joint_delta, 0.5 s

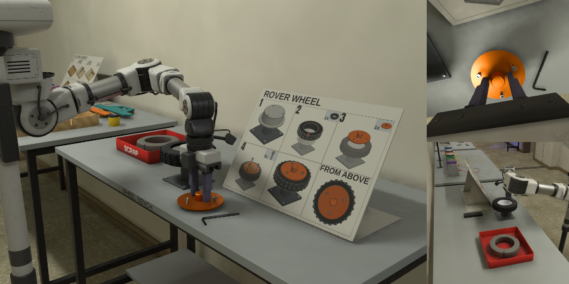R joints 0 103 93 113 79 82 -107, 493 -382 27, 0 -1 -100, -8 -100 1, 41. Torso joints 551. Base. Camera -200 -1178 438, 66 71 -25, 73 -68 0

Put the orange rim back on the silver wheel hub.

R499505492499492505501460 B500500500
